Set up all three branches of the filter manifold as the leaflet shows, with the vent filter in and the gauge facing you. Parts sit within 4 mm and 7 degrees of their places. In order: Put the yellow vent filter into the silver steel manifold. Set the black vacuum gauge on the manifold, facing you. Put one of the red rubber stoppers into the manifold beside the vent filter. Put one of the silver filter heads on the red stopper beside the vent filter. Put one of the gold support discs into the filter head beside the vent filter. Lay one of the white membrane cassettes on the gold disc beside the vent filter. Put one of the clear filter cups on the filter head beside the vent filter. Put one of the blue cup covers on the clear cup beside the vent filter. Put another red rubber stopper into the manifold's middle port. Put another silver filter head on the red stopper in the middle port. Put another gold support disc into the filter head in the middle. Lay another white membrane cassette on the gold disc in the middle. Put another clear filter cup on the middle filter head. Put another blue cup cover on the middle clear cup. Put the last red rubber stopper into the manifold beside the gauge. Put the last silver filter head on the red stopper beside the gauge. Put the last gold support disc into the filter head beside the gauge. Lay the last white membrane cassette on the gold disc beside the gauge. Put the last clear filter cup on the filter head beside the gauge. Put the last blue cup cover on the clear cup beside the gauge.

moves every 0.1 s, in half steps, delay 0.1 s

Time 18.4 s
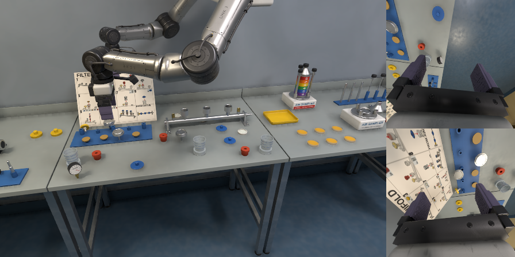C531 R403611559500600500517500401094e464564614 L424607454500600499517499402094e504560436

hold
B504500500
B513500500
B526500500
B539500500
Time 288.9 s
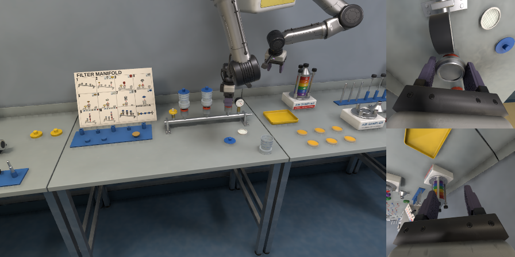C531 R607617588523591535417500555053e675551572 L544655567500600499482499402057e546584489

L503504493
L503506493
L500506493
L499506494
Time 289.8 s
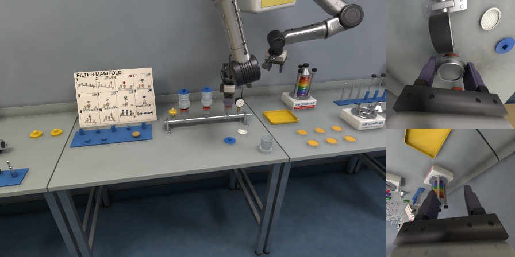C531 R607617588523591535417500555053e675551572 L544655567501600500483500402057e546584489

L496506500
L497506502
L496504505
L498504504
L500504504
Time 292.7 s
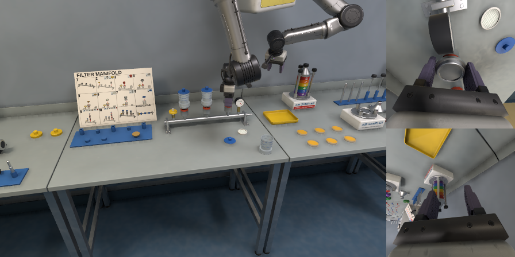C531 R607617587523591535416500555053e675551572 L544655567499600500482500402057e546584489

L501506497499494498500
L498504497500494500500
L501504497500500500500
L501506497500506500500
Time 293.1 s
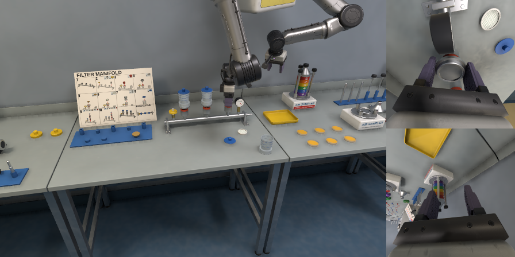C531 R607617588523591535417500555053e675551572 L544655567500600500484500401057e547584489

L498506497500508500500
L496506498500502500500
L497504499500494500500
hold
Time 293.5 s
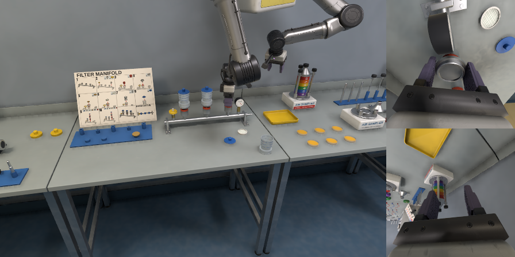C531 R607617587523591535417500555053e675551572 L544655567500600500481500402057e546584489

hold
L497506499500504500500
L498506501500508500500
L498504501500504500500
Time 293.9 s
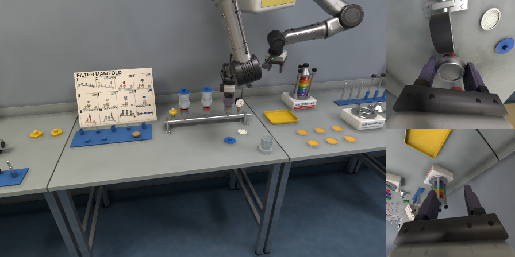C531 R607617587523591535416500555053e675551572 L544655567500600499483500401057e547584489

L500504500501496502500
L500504500501492502500
L501504502500496500500
L502506499500504500500
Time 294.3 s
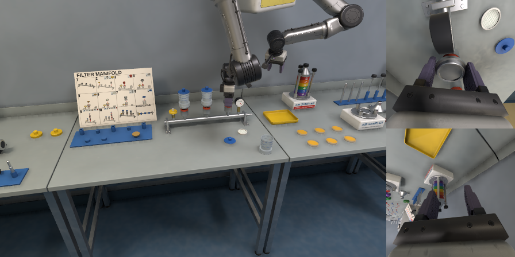C531 R607617587523591535416500555053e675551572 L544655567500600499484499401057e547584489

L502504499500508500500
L501504497
L501504497502498499500
L500506496500492500500
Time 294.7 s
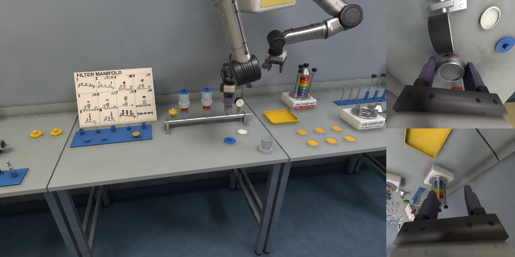C531 R607617587523591535417500555053e675551572 L544655567500600499481499402057e547584489

hold
L498504497500502500500
L498506497500508500500
hold
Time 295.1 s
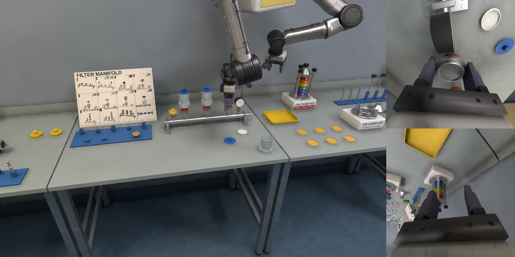C531 R607617588523591535417500555053e675551572 L544655567500600500484500401057e547584489

L496504498500500500500
L494504499500494500500
L496506500
L497506502
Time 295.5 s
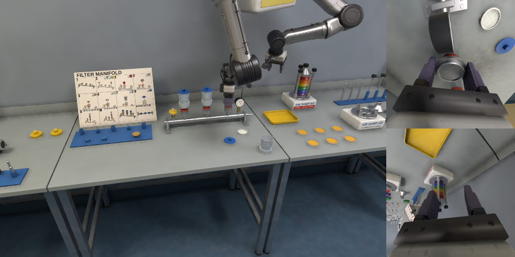C531 R607617587523591535417500555053e675551572 L544655567501600500483500401057e547584489

L497504502501506502500
L499504503501508502500
L499504503500502500500
L500504504500494500500
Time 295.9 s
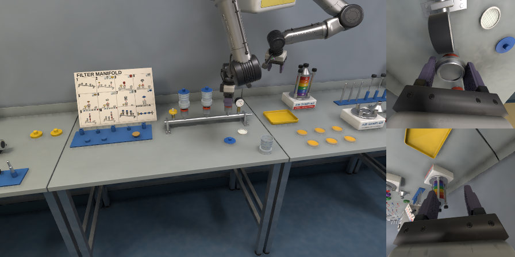C531 R607617587523591535416500555053e675551572 L544655567500600499481499402057e547584489

L500504504502492499500
L502504503503498501500
L504504502503506501500
L506504501502508499500
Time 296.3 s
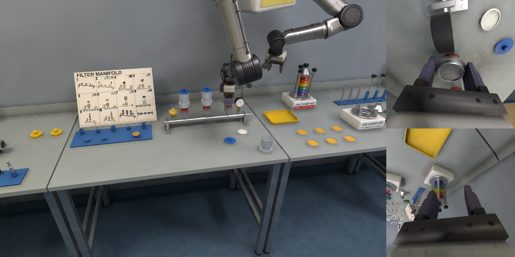C531 R607617587523591535417500555053e675551572 L544655567500600499484499401057e548584490

L504504500502504499500
L504504500502496499500
L503504498502492499500
L505504497
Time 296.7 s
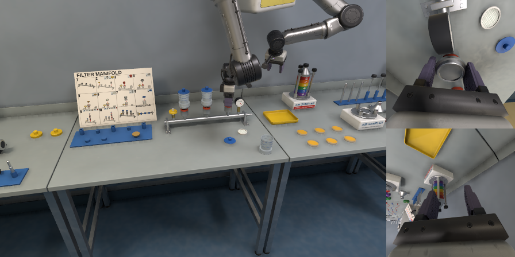C531 R607617587523591535417500555053e675551572 L544655567500600499482499402057e547584489

L504506495500504500500
L502504496499508498500
L501506494
L500504493499498498500
